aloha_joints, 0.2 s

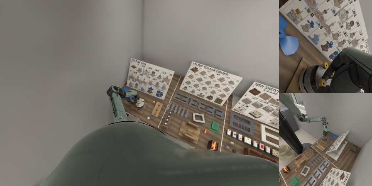R joints -3 18 70 -44 -91 55, 565 -123 108, -39 -22 -90, 49 -87 0, 6, tips 19 37 148, 21 72 150, 8 53 86, -13 49 76. Torso joints 834. Base. Head -17 57. Camera 97 -21 1001, 52 -16 -84, -30 -95 0
[-0.051, 0.309, 1.225, -0.771, -1.594, 0.961, 0.06, 0.019, 0.037, 0.148, 0.021, 0.072, 0.150, 0.008, 0.053, 0.086, -0.013, 0.049, 0.076, 0.834, 0.000, 0.000, 0.000, -0.302, 1.000]

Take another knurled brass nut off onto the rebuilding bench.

[-0.049, 0.214, 1.364, -0.758, -1.464, 0.768, 0.00, 0.021, 0.050, 0.145, 0.023, 0.059, 0.146, 0.008, 0.053, 0.082, -0.013, 0.049, 0.073, 0.834, 0.000, 0.000, 0.000, -0.303, 1.000]
